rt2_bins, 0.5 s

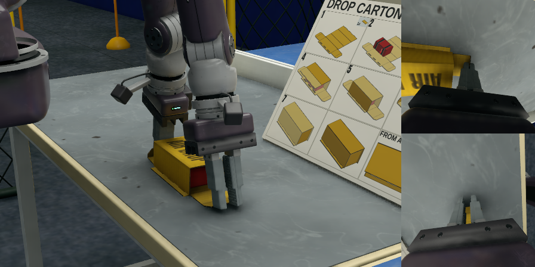R 378 -170 17, -2 -22 -97, -100 5 1, 16. L 389 81 21, 2 25 -97, 4 97 25, 1. Base. Camera -74 -965 416, 44 84 -31, 88 -47 -3

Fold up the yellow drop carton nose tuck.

0 128 130 132 123 128 128 212 128 128 128 128 128 128 249 128 128 128
